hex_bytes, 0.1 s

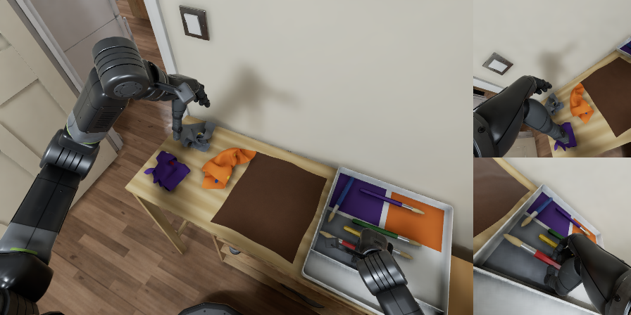R 301 761 211, 0 100 0, 53 0 85, 4, tips 18 33 107, 19 59 108, 7 45 64, -10 42 57, -21 41 52. L -127 429 426, 0 100 0, -47 0 -88, 96, tips 15 12 123, 21 -106 124, 4 -106 125, -13 -107 122, -28 -104 102. Base. Camera 1613, -4 81 58, 100 5 0

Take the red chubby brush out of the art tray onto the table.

8018047D1800800800FF3800800800800800800800800800800800800800800800800800800800800800000800800800800800800800800800800800800800800800800800800
